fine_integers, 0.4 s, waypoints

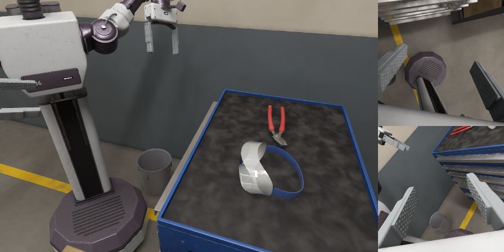R 464 -22 318, -13 95 -27, 93 2 -36, 78. L 267 372 321, 38 -14 -91, 30 -91 27, 104. Camera 1082 78 584, -75 36 -56, 44 90 -1
46448,-2158,31849,-15076,-11769,-7306,7812,26673,37245,32100,28301,5200,5309,10400

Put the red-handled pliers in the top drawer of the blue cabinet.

47875,7140,24032,-16091,-6001,-7294,5240,34795,46674,28103,28328,1433,7280,10400
